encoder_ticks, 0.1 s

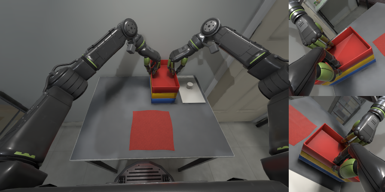R joints 88 38 -78 68 116 -81 -61, 551 -173 129, 0 0 -100, 0 100 0, 0, tips 16 40 124, 21 51 126, 5 52 126, -12 52 122, -28 49 109. L joints 81 6 -60 57 91 -82 -44, 556 -52 129, 0 0 -100, 1 100 0, 0, tips 15 -40 124, 22 -52 126, 4 -53 125, -12 -53 122, -27 -50 109. Torso joints 308. Base. Camera 101 -3 490, 63 -2 -77, -3 -100 0
3048,2485,1165,2825,3373,1129,1359,0,16,40,124,21,51,126,5,52,126,-12,52,122,-28,49,109,2968,2117,1364,2693,3088,1118,1549,0,15,-40,124,22,-52,126,4,-53,125,-12,-53,122,-27,-50,109,308,0,0,2048

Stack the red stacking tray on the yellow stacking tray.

3045,2485,1164,2823,3371,1130,1358,0,20,69,110,19,32,117,5,42,121,-11,47,119,-28,49,109,2965,2119,1364,2695,3083,1123,1551,0,19,-70,110,19,-33,117,4,-48,122,-11,-46,118,-26,-48,108,308,0,0,2048
